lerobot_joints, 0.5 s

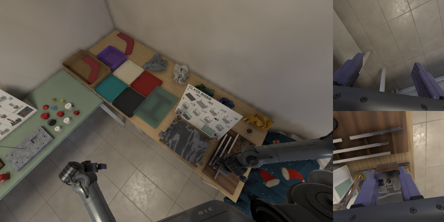R joints 38 76 -113 128 -23 -47 76, 113 -315 204, 0 0 -100, -60 80 0, 40. L joints -14 -5 23 108 19 -93 -42, 304 395 204, 0 0 -100, 0 100 0, 94. Torso joints 679. Base. Head -17 68. Camera 215 -17 1027, 36 -11 -92, -30 -96 0
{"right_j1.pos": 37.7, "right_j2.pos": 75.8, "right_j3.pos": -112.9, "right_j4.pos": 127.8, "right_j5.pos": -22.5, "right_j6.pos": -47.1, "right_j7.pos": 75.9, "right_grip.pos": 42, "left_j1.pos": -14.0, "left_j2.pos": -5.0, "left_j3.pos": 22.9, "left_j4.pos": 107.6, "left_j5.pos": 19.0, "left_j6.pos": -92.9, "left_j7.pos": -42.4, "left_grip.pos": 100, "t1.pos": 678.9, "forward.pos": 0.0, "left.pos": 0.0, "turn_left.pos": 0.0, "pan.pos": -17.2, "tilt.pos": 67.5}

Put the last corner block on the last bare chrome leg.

{"right_j1.pos": 42.1, "right_j2.pos": 57.1, "right_j3.pos": -104.2, "right_j4.pos": 130.3, "right_j5.pos": -57.1, "right_j6.pos": -53.4, "right_j7.pos": 112.6, "right_grip.pos": 29, "left_j1.pos": -14.1, "left_j2.pos": -5.1, "left_j3.pos": 22.9, "left_j4.pos": 107.7, "left_j5.pos": 19.0, "left_j6.pos": -92.9, "left_j7.pos": -42.4, "left_grip.pos": 100, "t1.pos": 678.9, "forward.pos": 0.0, "left.pos": -0.1, "turn_left.pos": 0.0, "pan.pos": -17.2, "tilt.pos": 67.5}
